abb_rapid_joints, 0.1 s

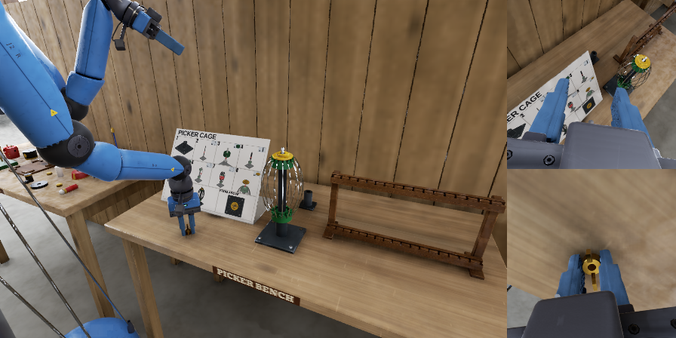R joints -20 12 55 0 -67 -49, 445 -84 765, 0 0 -100, 94 -35 0, 20. L joints -24 22 136 4 -106 -2, 529 3 1315, 69 -38 -61, -47 -88 0, 49. Torso joints 831. Base. Camera 149 -827 1309, 56 72 -40, 78 -62 -3
T_ROB_R: MoveAbsJ [-19.9,11.6,55.2,-0.2,-66.6,-49.5], vmax, fine, tool0;
T_ROB_R: g_MoveTo 19.7;
T_ROB_L: MoveAbsJ [-23.7,21.7,136.4,3.8,-106.0,-1.5], vmax, fine, tool0;
T_ROB_L: g_MoveTo 48.6;
Set_torso [830.9];
Set_base [0.0,0.0,0.0];

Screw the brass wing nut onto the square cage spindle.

T_ROB_R: MoveAbsJ [-19.9,11.2,56.5,-0.2,-67.5,-49.5], vmax, fine, tool0;
T_ROB_R: g_MoveTo 0.0;
Set_base [0.0,0.1,0.0];
